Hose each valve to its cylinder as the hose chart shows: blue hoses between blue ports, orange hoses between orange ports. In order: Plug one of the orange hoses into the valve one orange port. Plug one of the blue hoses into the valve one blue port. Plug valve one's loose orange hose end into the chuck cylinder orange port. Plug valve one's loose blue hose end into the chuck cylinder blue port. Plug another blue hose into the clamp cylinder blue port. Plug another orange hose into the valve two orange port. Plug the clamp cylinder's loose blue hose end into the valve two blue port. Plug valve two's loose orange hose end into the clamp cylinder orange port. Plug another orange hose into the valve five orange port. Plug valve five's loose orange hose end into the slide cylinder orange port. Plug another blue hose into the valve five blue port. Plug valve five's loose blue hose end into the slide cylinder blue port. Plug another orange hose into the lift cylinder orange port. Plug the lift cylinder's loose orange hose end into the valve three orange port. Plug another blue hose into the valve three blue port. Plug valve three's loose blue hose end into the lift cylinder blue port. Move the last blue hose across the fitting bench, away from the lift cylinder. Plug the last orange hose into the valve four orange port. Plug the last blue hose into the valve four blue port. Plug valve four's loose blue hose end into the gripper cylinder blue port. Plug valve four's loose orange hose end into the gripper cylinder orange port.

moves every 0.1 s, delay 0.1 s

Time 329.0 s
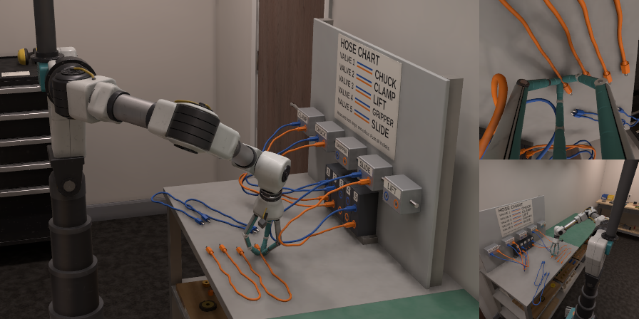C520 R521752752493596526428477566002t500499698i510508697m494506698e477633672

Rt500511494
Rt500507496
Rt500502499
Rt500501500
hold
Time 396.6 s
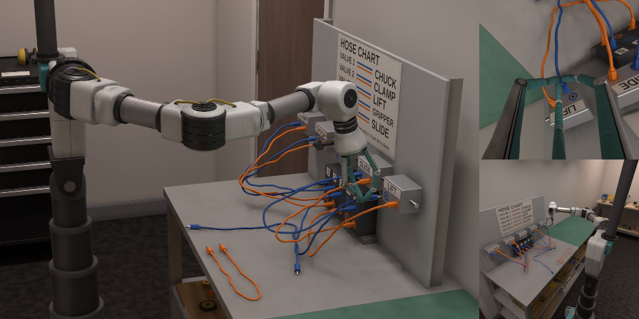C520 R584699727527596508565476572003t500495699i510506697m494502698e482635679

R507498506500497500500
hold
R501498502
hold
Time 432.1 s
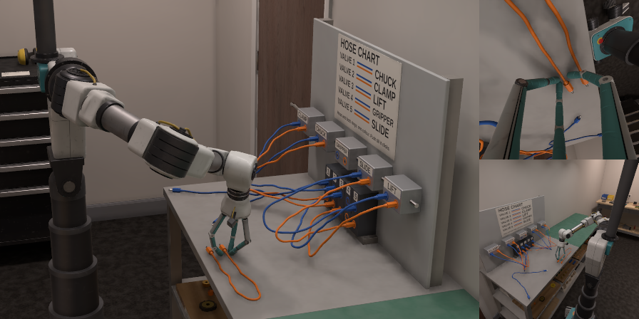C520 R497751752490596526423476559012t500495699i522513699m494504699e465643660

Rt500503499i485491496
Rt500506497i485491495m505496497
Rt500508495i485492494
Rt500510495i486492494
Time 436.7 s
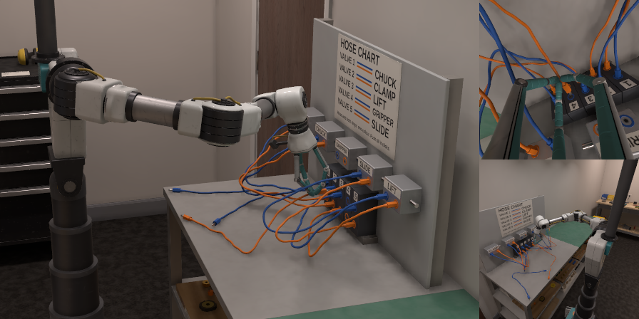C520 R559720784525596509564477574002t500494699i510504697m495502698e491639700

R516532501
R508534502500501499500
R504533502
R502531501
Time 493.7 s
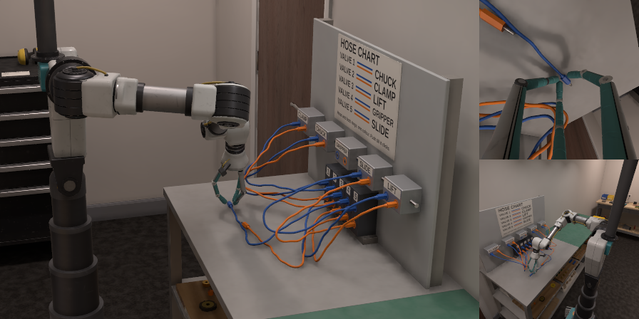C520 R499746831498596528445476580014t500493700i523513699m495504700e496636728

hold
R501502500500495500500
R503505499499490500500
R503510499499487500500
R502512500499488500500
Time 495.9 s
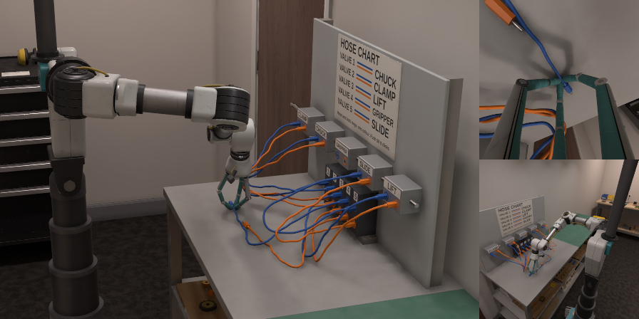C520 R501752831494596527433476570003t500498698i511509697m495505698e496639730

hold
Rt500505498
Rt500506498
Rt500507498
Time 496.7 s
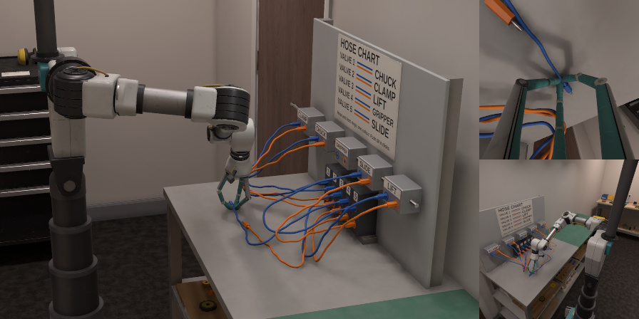C520 R500752831494596527433476570003t500498698i511508697m495505698e496639730

R480492494t500506498
R474485492500501500500t500502499
R473471490500502500500t500501499
R476457490500502500500i486491494
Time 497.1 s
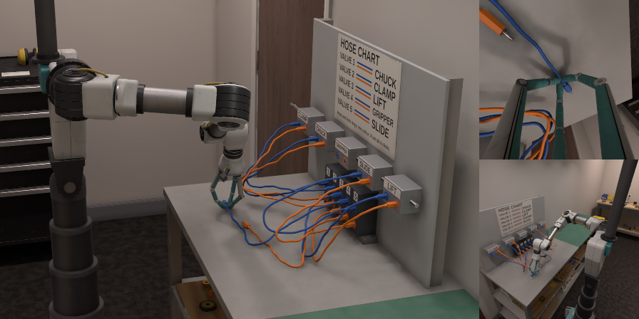C520 R494749829494596527433476571003t500496699i511507698m495504698e496637728

R481442489500503500500i486491494
R486432488500504500500t500503499e497458475
R493428487500506501500e495455473
R501428484499509501500i485492494e492454473
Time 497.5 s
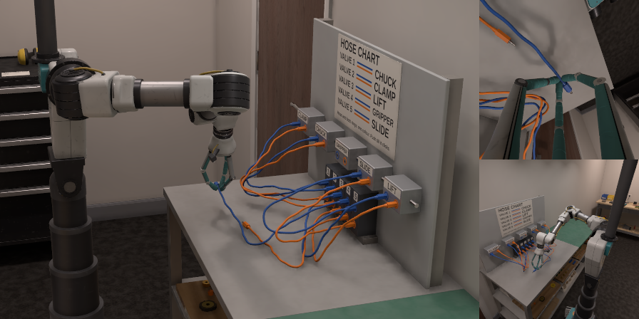C520 R488729825496596528436476573003t500495699i511506697m495503698e496627721

R513435480499514501500e490462469
R525440475499519500500e488468465
R536445471499524500500e486471462
R542449468499527501500e485475464
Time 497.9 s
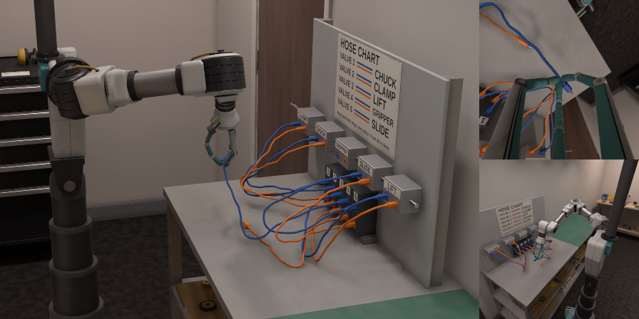C520 R494707817500596528450476583003t500495699i511506698m495503698e493613710

R546453469500528501500e485478469
R548458472500529500500
R551470479499529500500
R553483487499529500500
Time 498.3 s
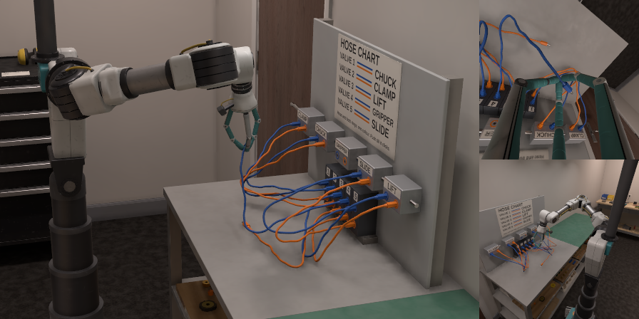C520 R511691806509596527481475595003t500495699i511505697m495503698e487604699

R555498496499529500500
R556507501499529499500e507504518
R556513503499529499500e509506525
R556514504500528499500e509506527
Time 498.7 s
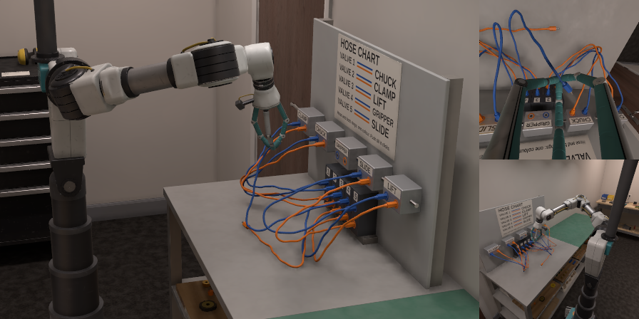C520 R531691804517596521515476596003t500495699i511505697m495503698e488604702

R554514505500528499500
R552513506500528499500
R544512507500528499500
R536511508500526499500
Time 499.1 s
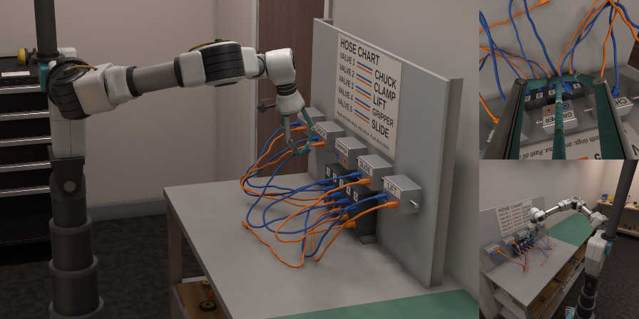C520 R550696805522596515546476586003t500495699i511505697m495503698e492606713

R525508507500521499500
R516505506500515499500
R508502503500508499500
hold
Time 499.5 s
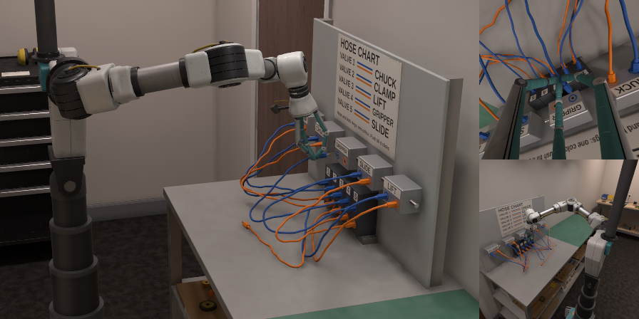C520 R560699806525596509565476572003t500495699i511505697m495503698e494610722

hold
R498499501
hold
hold
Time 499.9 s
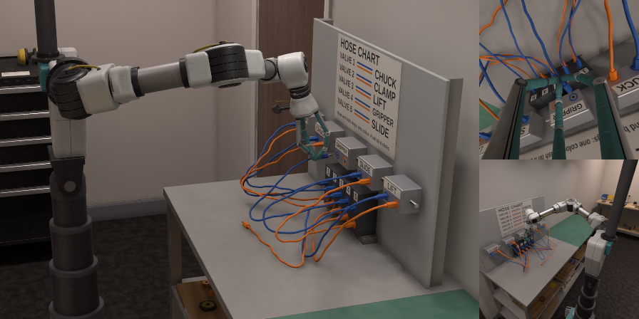C520 R560699806526596508566476572003t500495699i511505697m495503698e494610723

hold
hold
hold
hold
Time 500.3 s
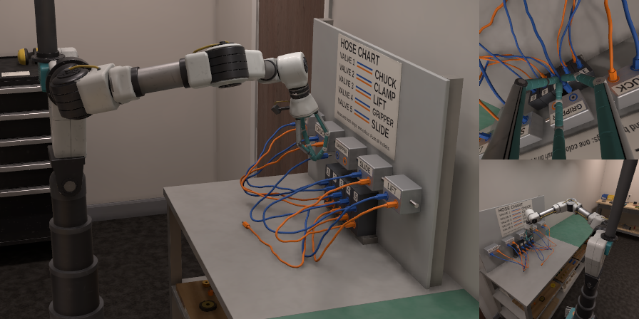C520 R560700806526596508566476572003t500495699i511505697m495503698e494610723

R502498502499501500500
R505497502
R508497503499502500500e501501512
R508498503e500501509
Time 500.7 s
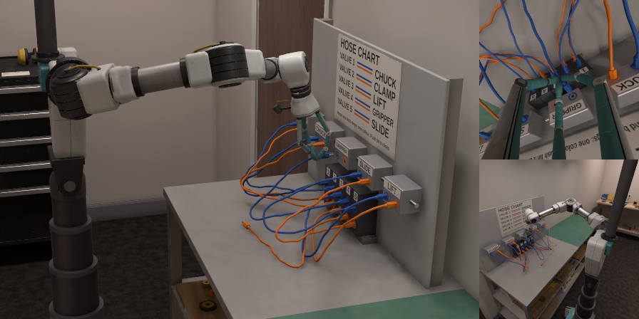C520 R562699807526596508566476571003t500495699i511505697m495503698e494610725

R506499502500502500500
R502499501500501500500
hold
hold
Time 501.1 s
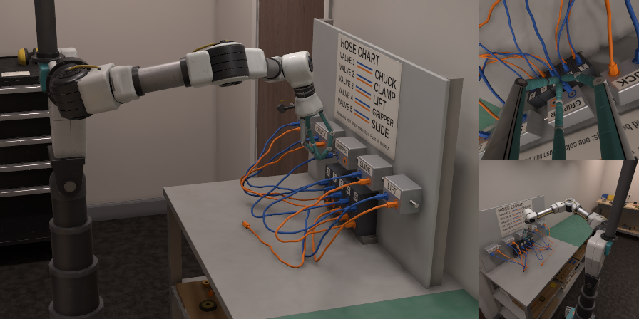C520 R564699807526596507568477570003t500495699i511505697m495503698e494610727

hold
R498498501
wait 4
R500500501
R501501501
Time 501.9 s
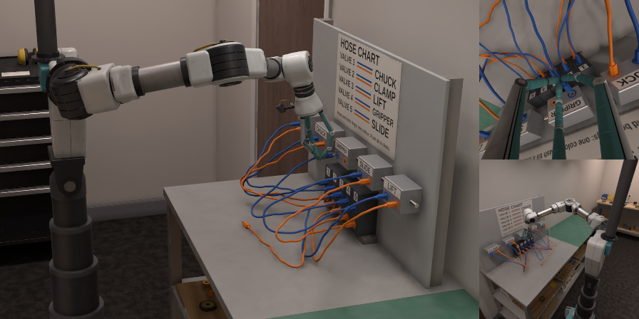C520 R564699807526596507568477570003t500495699i511505697m495503698e494610727

R502502502
R502501502
R502501501
R502501501
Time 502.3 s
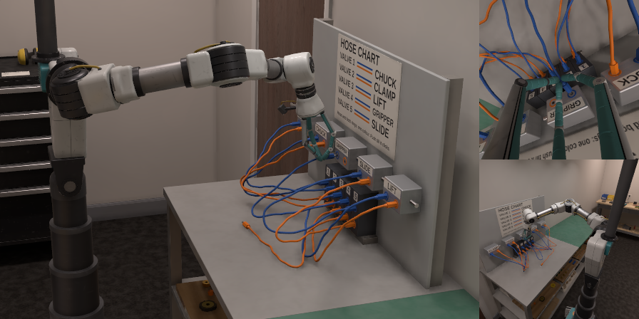C520 R565700807526596507568477570003t500495699i511505697m495503698e494611728

R502499502
R503496503
R504495504
R505494504
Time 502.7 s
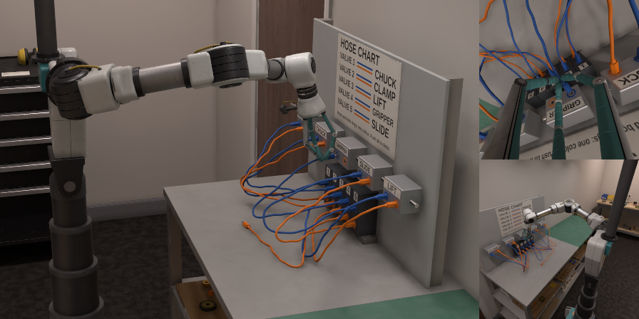C520 R566700808526596507568477570003t500493699i511504697m495501698e494611729

R506495504i484494494
R507496503
R506497502
hold
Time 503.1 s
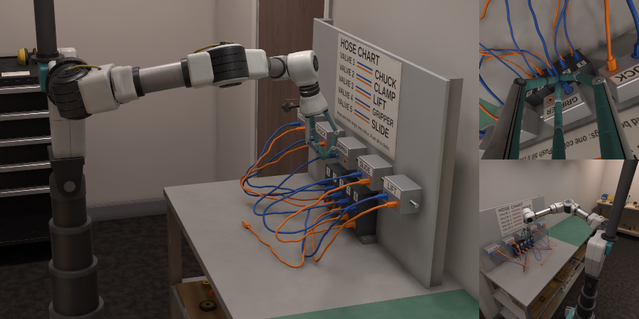C520 R567699809526596507568477570004t500492699i511502698m495500698e494612731

hold
hold
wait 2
R500499501501498493500t500491500i502506502m490509502
R498500501501495487500t500488500i504508503m487512503
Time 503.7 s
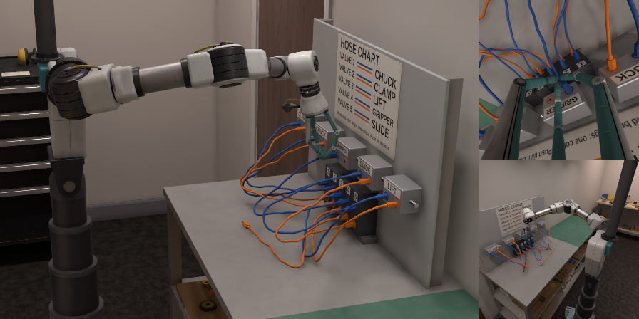C520 R568699809526596507567477570004t500492699i511502698m495500697e494612731

R495501499502491478500t500489500i504510503m486513503
R489503499502489473500t500497500i503504501m494505501
R486504499502487469500t500502500i500499499m501498499
R485505500502487467500t500503500m504497499
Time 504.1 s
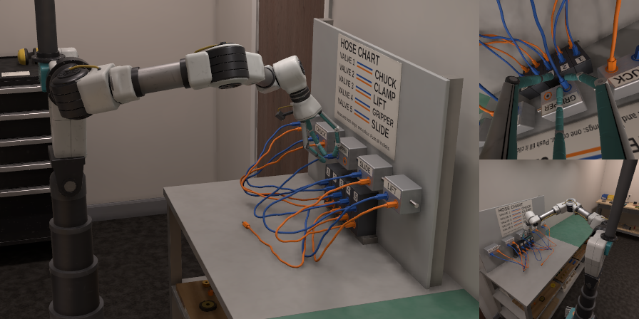C520 R569699809545589510555463575028t500480699i516511701m481512700e494610722

R487507501501487467500e501536468
R489507501500488466500m502499500e502545474
R491507500498490465500e501557480
R493506500498491464500e499561485
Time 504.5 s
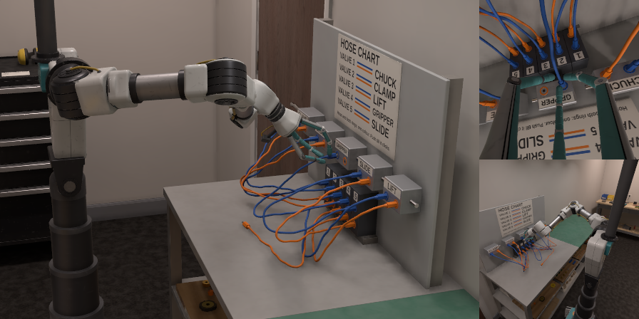C520 R567700809573566520526447581022t500483699i515509699m485509699e494619712

R494508500497492464500e497565490
R496506499497494465500e495560495
R496506499497496469500e495549500
R496505500498497475500e495539503
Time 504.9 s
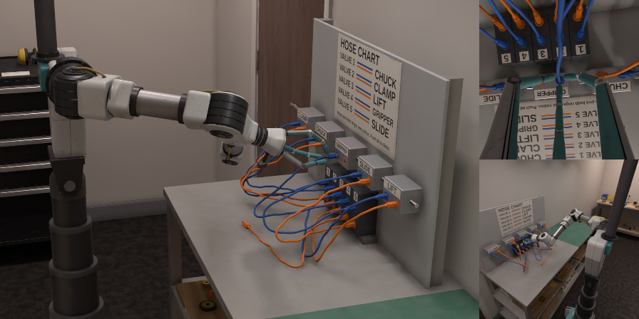C520 R566700809591533526495446584021t500483699i515509699m486509699e493639708

R498502500498498484500e496525502
hold
hold
hold
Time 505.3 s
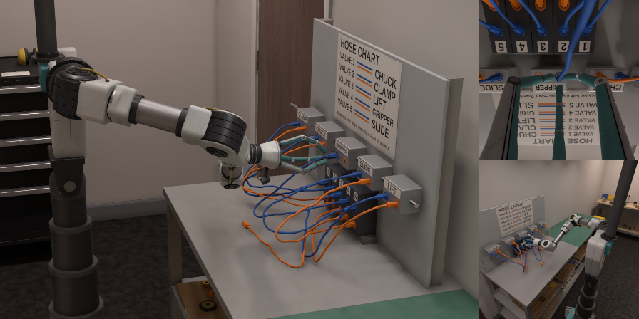C520 R565700809595513528481450585021t500483699i515509699m486509699e492649709

hold
Rt500508500i492495500m508495500
hold
Rt500509500i493495500m507496500
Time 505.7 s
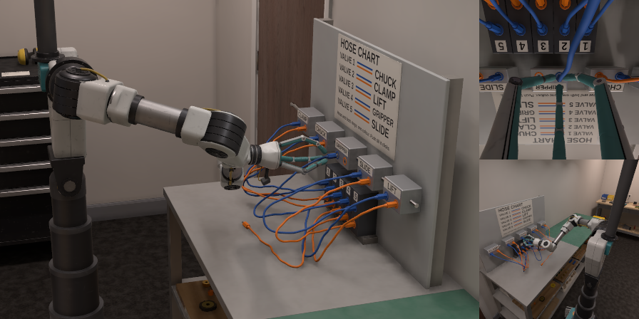C520 R566700809595512528481450585012t500488700i511506700m490506700e492650709

Rm503498500
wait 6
R502498502
R505498503
R509497503
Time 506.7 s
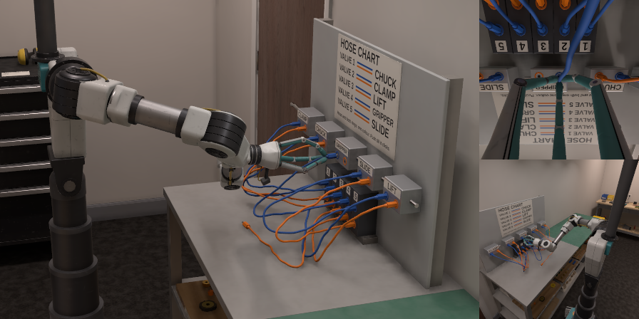C520 R566700809595512528481450585004t500491700i508505700m494504700e492650709

R512497503
R514497503t500504499i495498499m502498500
R514497502t500506498i492496498
R516497502500501500500t500509497i488495497
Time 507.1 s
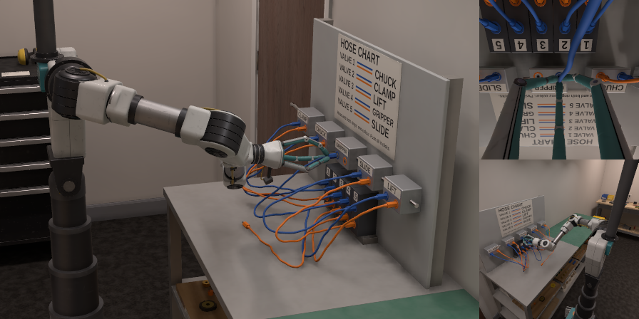C520 R568700810595512529481450585004t500491700i510505700m495503698e492649709

R517498501t500511496i486495496m500498502
R514498500t500512496m500498503
Rt500513496i485494495m500497502
hold
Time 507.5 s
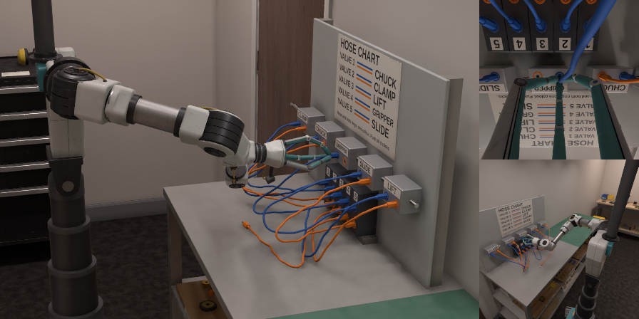C520 R569699810595513529481450585003t500492700i509505700m495504699e492649710

hold
hold
R509499501
R503500501e501498502
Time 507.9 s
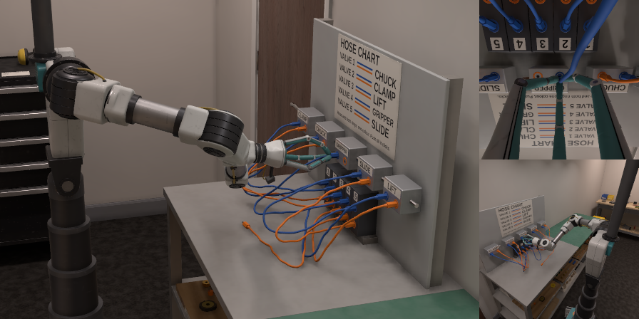C520 R569699810595513529481450585003t500493700i509505700m495504699e492649709

R498501500
R494501500
R494500501
R495500501t500499499
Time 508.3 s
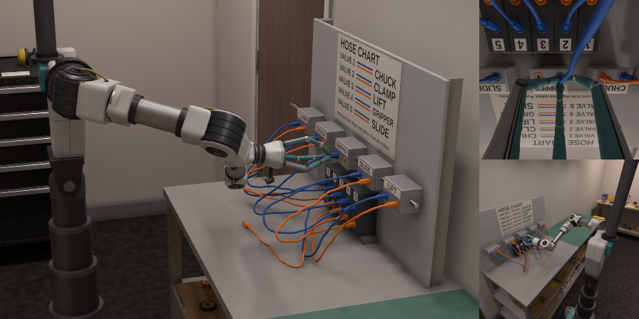C520 R568700809595512528481450585004t500494700i508507701m494505701e492649710

Rt500498499m502496499
R496499501i488492495m503497499
Rt500502499i490495496m505500498
Rt500504500m505500499
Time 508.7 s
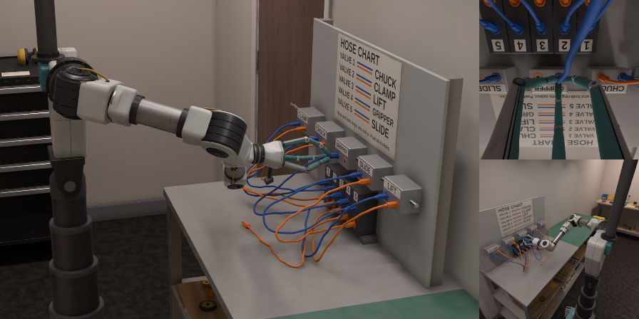C520 R568700810595512528482450585005t500491699i505506701m491503701e492650710

Rt500507500
Rt500503500i508505500m504499497
Rt500504499i507503498m506499496
Rt500504498i507502498
Rt500504498i509504500m508497496
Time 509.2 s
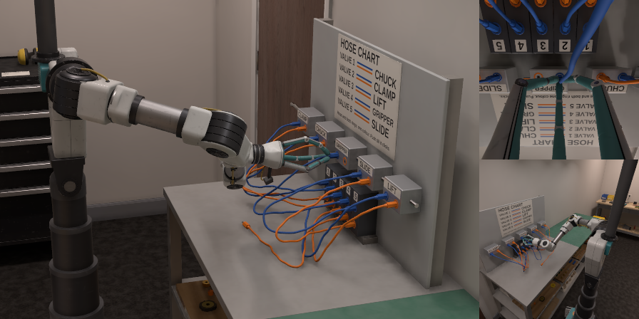C520 R568700810595512528482450585007t500493700i510509700m493505700e492650710

Rt500503498i510506502m508495497
Rt500503498m508494497
Rt500502499i503502501m508493498
hold
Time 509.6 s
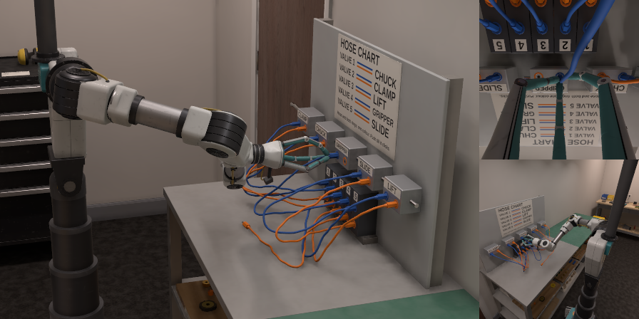C520 R568700809595512528482450585013t500494699i521515701m495504699e492650710

hold
hold
hold
hold
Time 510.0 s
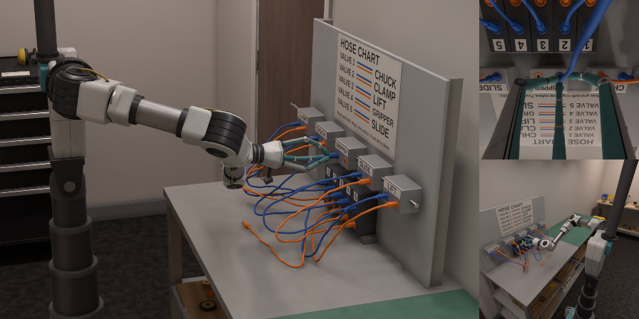C520 R568700810595512528482450585013t500493699i521515701m495503700e492650710

R498499500
R497497498t500501501m499500500
R494491496500499500500m498501500
R490484495500499501500t500501500m498501499
R482479495499499506500m499500499e499482483
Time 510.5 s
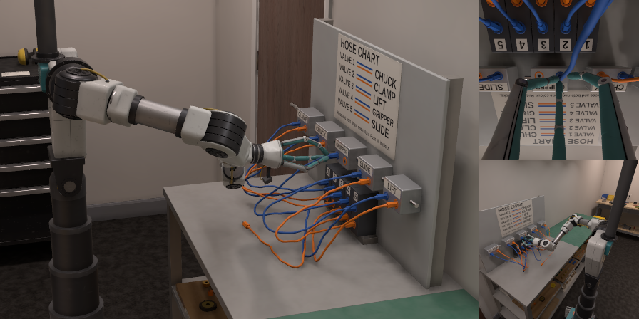C520 R567699809595513528481450585014t500494700i521515701m494504700e492649709

R472480497498499514500i501499499m501499500e499475481
R460487498497499525500e499467480
R449496498495499535500i502499499e498464481
R442504496494499541500e497462482
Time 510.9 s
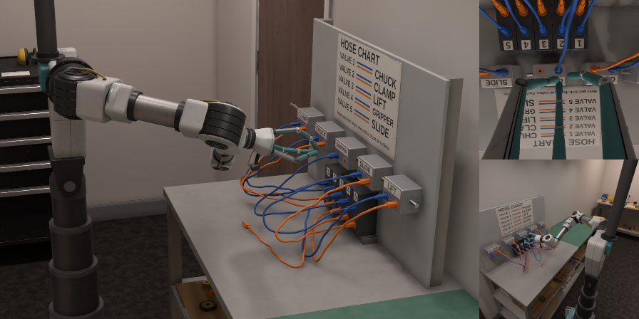C520 R557695807591531529490449586013t500494700i522514700m494504700e492642703

R439510494492499543500e497462486
R440515489490496541500e495463484
R441518485489491538500e492466481
R444520480489485534500
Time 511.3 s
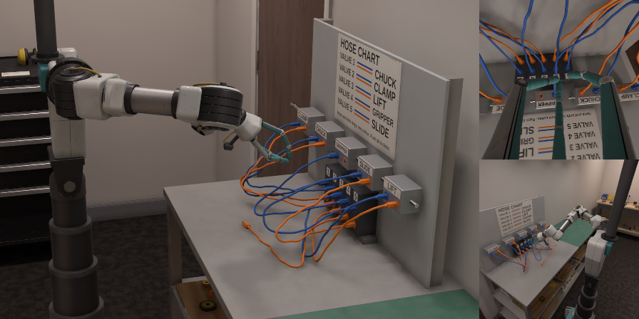C520 R535702804564572526510458590014t500494700i523514700m494504700e491629698

R446524477489480530500
R453530476488474524500
R460538477488469519500
R468547479490464513500e495504488
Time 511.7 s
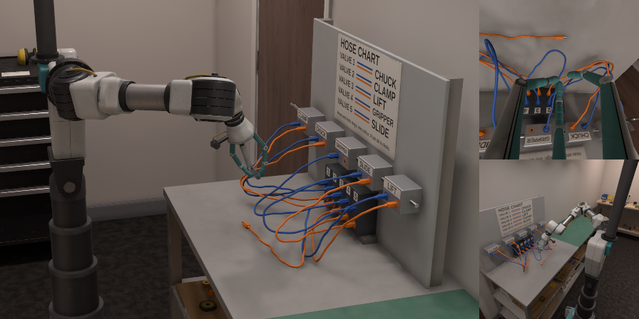C520 R515712797530592527498473596014t500494700i523514700m494504700e487622690

R474553481493462509500e497509492
R481555485496460506500
R488552489499460504500
R498546496501461502500
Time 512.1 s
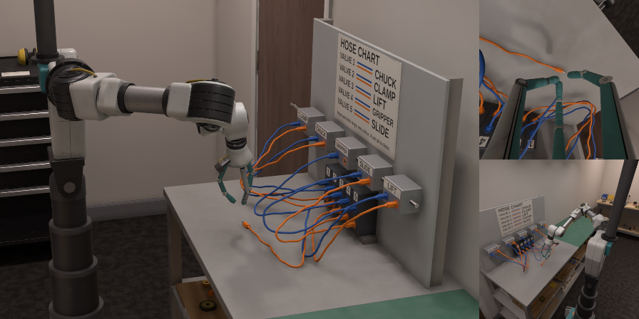C520 R506731790507596527458478588014t500494700i523514700m494504700e486624687

R507539500501465502500
R517528505500472502500
R523518507499479502500e511502527
R523509507499487501500
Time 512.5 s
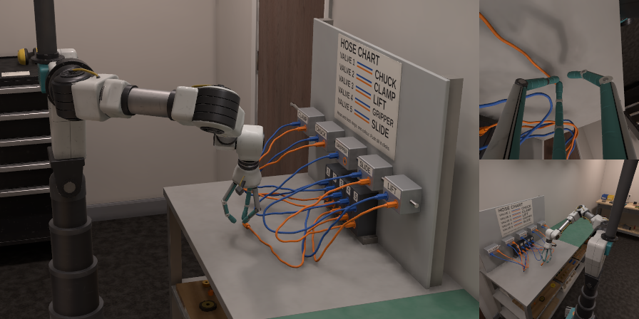C520 R508744790493596528428475565014t500494700i523514700m494504700e489629692

R518503506498493500500
R510500504
hold
hold
